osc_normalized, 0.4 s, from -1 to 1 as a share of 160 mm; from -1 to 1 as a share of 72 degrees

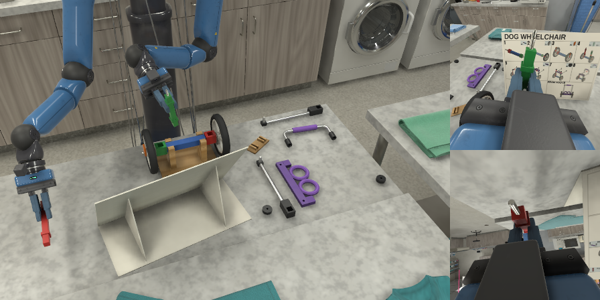R 653 -426 100, 71 5 -70, -7 100 0, 15. L 483 -26 278, 92 29 -25, 24 -95 -20, 15. Base. Camera 1525 -149 1062, -71 20 -68, 27 96 0

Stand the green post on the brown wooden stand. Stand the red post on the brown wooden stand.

[0.000, 0.000, 0.000, 0.000, 0.000, 0.000, 0.84, 0.000, 0.000, 0.000, 0.001, -0.001, -0.003, 0.85, -0.195, -0.306, 0.000]
